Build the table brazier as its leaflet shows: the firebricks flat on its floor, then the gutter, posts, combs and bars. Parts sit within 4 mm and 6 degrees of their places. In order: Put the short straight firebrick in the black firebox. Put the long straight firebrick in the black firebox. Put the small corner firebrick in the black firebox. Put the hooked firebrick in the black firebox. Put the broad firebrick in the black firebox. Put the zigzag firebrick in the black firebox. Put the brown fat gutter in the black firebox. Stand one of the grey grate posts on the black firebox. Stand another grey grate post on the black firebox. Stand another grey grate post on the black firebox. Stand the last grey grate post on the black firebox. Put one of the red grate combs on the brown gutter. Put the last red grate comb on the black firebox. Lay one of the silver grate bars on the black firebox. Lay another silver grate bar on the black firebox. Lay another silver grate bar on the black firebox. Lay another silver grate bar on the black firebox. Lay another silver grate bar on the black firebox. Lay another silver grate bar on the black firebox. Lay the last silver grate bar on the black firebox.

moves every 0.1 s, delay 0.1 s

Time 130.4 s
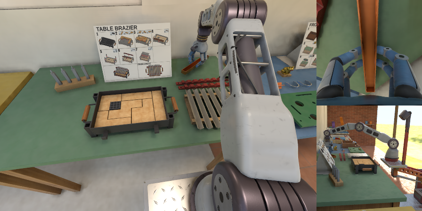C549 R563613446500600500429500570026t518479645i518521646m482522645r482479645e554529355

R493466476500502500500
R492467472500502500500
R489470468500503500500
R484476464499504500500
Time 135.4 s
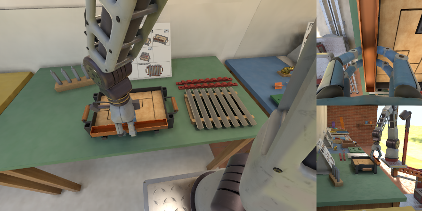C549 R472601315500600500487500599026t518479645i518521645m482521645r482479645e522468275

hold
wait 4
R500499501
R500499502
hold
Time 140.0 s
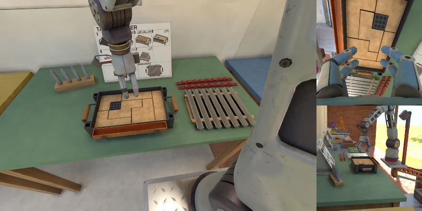C549 R471580348500600500467500594056t518464646i518536646m482536646r482464646e523470283

R499490522500496500500
R500496513
R500498505501499500500
hold
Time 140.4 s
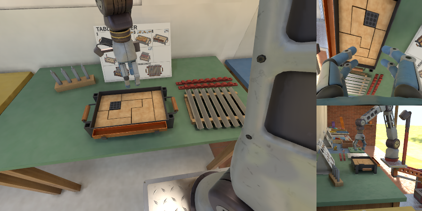C549 R471577356500600500462501593059t518463646i518538646m482538646r482462646e521471288

hold
hold
R500500500
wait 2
Rt500497501i500502501m500502501r500498501
Rt500489503i500511503m500511503r500489503
Rt500480503i500523503m500523503r500477503
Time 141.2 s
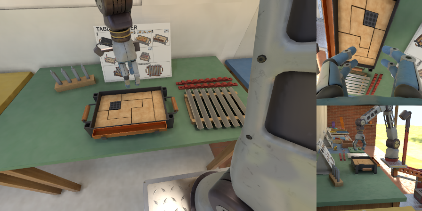C549 R471576356500600500462500592062t518461647i518539647m482539647r482461647e521471288

Rt500471500i500529500m500529500r500471500
Rt500476497i500524497m500524497r500475497
Rt500485497i500514497m500514497r500486497
hold
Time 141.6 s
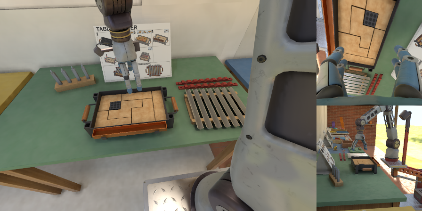C549 R471576356500600500462500592124t518430647i518570648m482570648r482429647e521471288

hold
Rt500499500
hold
B500503500
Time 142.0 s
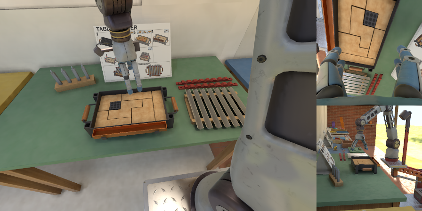C549 R471576356500600500462500592126t518426647i518574647m482574647r482427647e521471288

B500511500
B500523499
B500536499
B500547499
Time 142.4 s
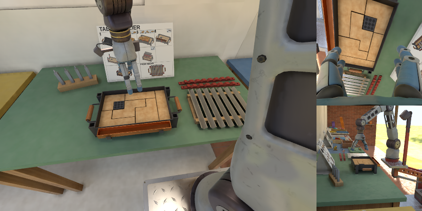C549 R471576356500600500462500592126t518425647i518574647m482574647r482427647e523471288

B500556499
B500562498
B500565498
B500566498
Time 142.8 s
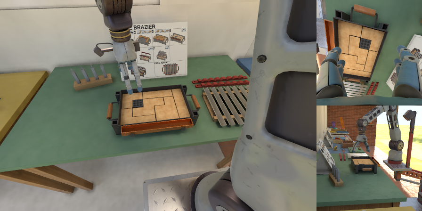C549 R471576356500600500462500592126t518425647i518574647m482574647r482427647e525471289

B500565498
B500562498
B499555499
B499546499
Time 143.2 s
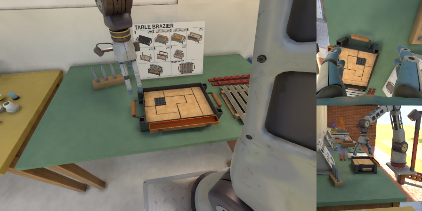C549 R471576356500600500462500592126t518425647i518574647m482574647r482427647e524471289

B500536499
B500525499
B500512500
hold
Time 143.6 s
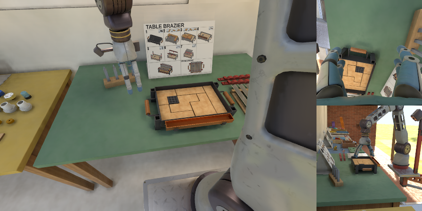C549 R471576356500600500462500592126t518425647i518574647m482574647r482427647e522471288

hold
hold
hold
R500500503t500501500i500499500m500499500r500501500
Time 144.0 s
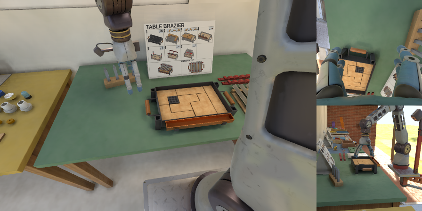C549 R471576356500600500462500592126t518425647i518574647m482574647r482427647e521471288

R499501508t500505501i500494502m500494502r500506502
R498503517t500515504i500478505m500478505r500522505
R496503526t500502500i500498500m500498500r500502500
R495504536t500501499i500501498m500501498r500499498
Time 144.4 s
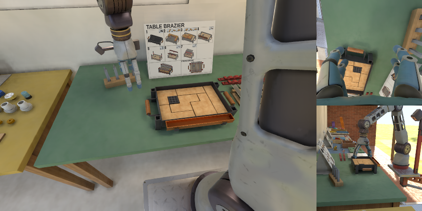C549 R470577361500600500462500592110t518435649i518561650m482561650r482439650e520472291

R494504542t500501498i500503497m500503497r500497497
R494507545t500507499i500495498m500495498r500504498
R494508545t500509499i500491499m500491499r500508499
R494508546t500510499i500490499m500490499r500509499
